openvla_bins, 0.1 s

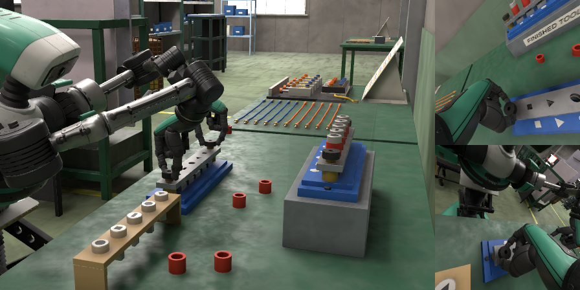R -99 54 1076, -1 97 25, -56 -21 80, 13, tips 14 27 124, 15 66 125, 6 44 69, -10 40 61, -21 40 55. L -16 -11 1318, -1 97 26, -100 -1 -1, 14, tips 15 -25 124, 16 -64 124, 7 -44 68, -10 -40 61, -21 -40 55. Base. Camera 410, 0 -97 -26

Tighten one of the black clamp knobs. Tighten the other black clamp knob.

128 128 128 127 166 138 0 128 126 128 128 129 128 128 128 127 128 128 128 128 128 128 128 128 128 127 165 140 0 128 129 129 128 126 129 128 128 128 128 127 127 128 128 127 128 128 128
